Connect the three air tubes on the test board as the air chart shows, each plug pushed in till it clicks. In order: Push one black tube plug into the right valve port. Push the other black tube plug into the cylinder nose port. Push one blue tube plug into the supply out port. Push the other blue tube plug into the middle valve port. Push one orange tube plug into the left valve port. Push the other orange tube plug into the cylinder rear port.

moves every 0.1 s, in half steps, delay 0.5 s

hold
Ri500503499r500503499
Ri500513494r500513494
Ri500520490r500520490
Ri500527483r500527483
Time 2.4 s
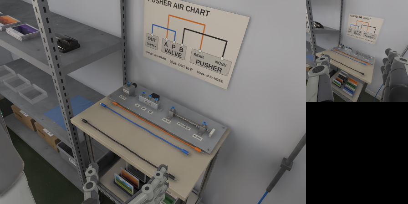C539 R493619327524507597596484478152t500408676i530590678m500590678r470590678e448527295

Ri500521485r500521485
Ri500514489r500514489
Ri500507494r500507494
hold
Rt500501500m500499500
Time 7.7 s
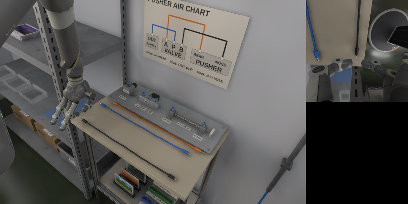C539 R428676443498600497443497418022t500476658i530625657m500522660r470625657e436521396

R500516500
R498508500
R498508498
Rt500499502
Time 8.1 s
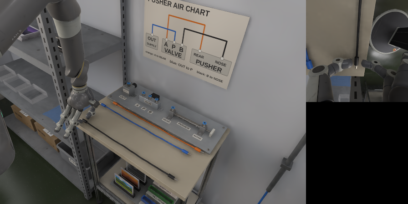C539 R431685440498600497443496418022t500476658i530625657m500522660r470625657e439526399

Rm500500501
Rt500502502m500496501
R498506498498498502500t500503502
R498506498498496502500t500503501m500496500
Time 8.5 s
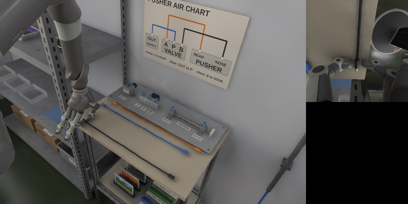C539 R432687440498600498443497418022t500477656i530625657m500522660r470625657e439528401

Rt500503501m500495500
Rm500495500
Rt500502501
Rt500503501m500496500
Rt500498501m500500501
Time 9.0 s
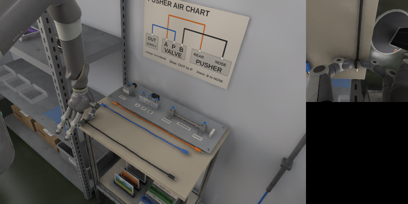C539 R432687441498600498444497417016t500479657i530625657m500518660r470625657e439528401

Rt500503499i500498502m500492496r500498502
Rt500509495i500494505m500483490r500494505
Rt500513493i500493506m500478485r500493506
Ri500492506m500480487r500492506
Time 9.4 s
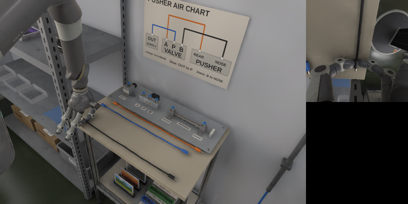C539 R432687441498600498444497417009t500481657i530625657m500514660r470625657e439528401

Rt500514494i500492506m500479487r500492506
Ri500492506r500492506
Ri500492505r500492505
R498502498i500492505r500492505
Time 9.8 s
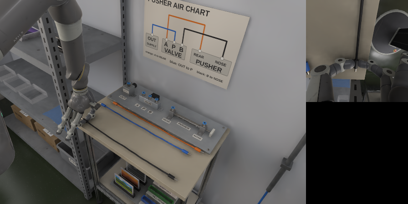C539 R432687440498600497444497417005t500482655i530620661m500511658r470620661e440529401

R498496498i500492505r500492505
R498486498500498500500i500492505r500492505
R502470498500496498500
R508456499499492496500
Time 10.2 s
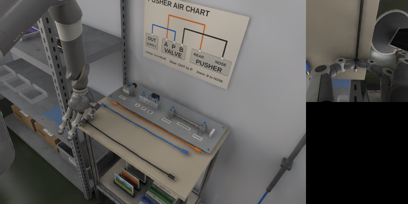C539 R432687440498600497444497417004t500483655i530612667m500511658r470612667e440529401

R518448503497484492500
R528448504494474487500
R540450506493464481500
R545452509492458475500
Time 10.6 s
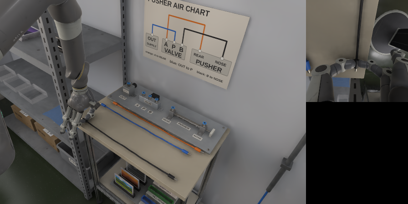C539 R432684440499600497445497416004t500484656i530601674m500511659r470601674e439526399

R549454509492456473500
R551458510492458471500
R553464510494458469500
R555468512497458467500
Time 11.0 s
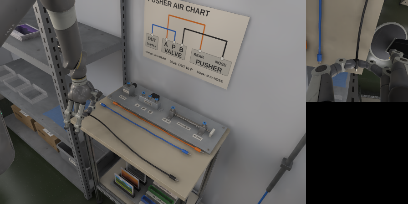C539 R438672441509599495462499407004t500484656i530600675m500511659r470600675e435519394

R557470514499462467500
R559472515501464466500
R559476515503468466500
R558480519505470468500
